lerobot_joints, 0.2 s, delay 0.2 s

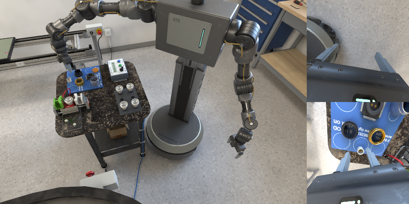R joints 66 80 -96 56 -60 17 -92, 343 -754 854, 7 6 -100, 30 95 8, 48. L joints -18 14 29 65 -34 -51 -48, 180 490 519, 0 0 -100, 77 64 0, 110. Torso joints 791. Base. Camera 968 245 1730, -57 -29 -77, -47 88 2
{"right_j1.pos": 66.0, "right_j2.pos": 80.0, "right_j3.pos": -95.7, "right_j4.pos": 56.3, "right_j5.pos": -60.3, "right_j6.pos": 16.7, "right_j7.pos": -92.4, "right_grip.pos": 43, "left_j1.pos": -17.5, "left_j2.pos": 14.3, "left_j3.pos": 29.1, "left_j4.pos": 64.9, "left_j5.pos": -33.8, "left_j6.pos": -50.8, "left_j7.pos": -47.9, "left_grip.pos": 100, "t1.pos": 791.0, "forward.pos": 0.0, "left.pos": 0.0, "turn_left.pos": 0.0}

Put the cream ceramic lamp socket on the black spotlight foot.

{"right_j1.pos": 68.1, "right_j2.pos": 69.5, "right_j3.pos": -104.4, "right_j4.pos": 44.6, "right_j5.pos": -58.8, "right_j6.pos": 18.6, "right_j7.pos": -121.1, "right_grip.pos": 43, "left_j1.pos": -17.7, "left_j2.pos": 14.2, "left_j3.pos": 29.2, "left_j4.pos": 65.3, "left_j5.pos": -34.0, "left_j6.pos": -51.0, "left_j7.pos": -47.8, "left_grip.pos": 100, "t1.pos": 790.1, "forward.pos": 0.0, "left.pos": 0.0, "turn_left.pos": 0.0}
